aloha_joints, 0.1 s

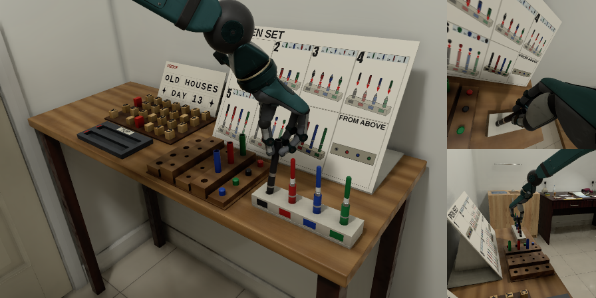R joints 20 42 82 27 -1, 675 -205 922, -15 4 -99, 94 -31 -15, 3, tips 13 33 125, 23 50 124, 5 52 123. Torso joints 605. Camera 322 -692 1257, 39 78 -48, 88 -48 -7
[0.343, 0.735, 1.439, 0.476, -0.026, 0.03, 0.013, 0.033, 0.125, 0.023, 0.050, 0.124, 0.005, 0.052, 0.123, 0.605]

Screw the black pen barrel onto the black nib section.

[0.349, 0.739, 1.443, 0.461, 0.026, 0.00, 0.017, 0.056, 0.117, 0.021, 0.046, 0.122, 0.005, 0.046, 0.120, 0.605]
